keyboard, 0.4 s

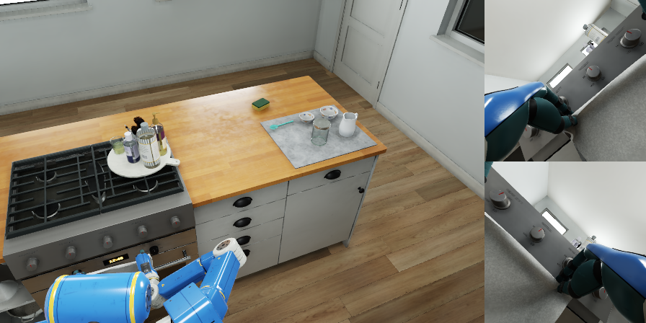R -408 1321 873, -28 65 70, -24 -76 61, 0, tips 9 37 124, 21 47 124, 7 53 128. L -625 1320 785, -28 65 70, 25 76 -60, 0, tips 21 -40 124, 22 -54 127, 4 -47 123. Base. Camera 2147, 1 67 75, 100 -1 0

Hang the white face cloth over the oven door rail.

R> a8 f61 w24 i2 j1 L> a9 f62 w25 i2 j1
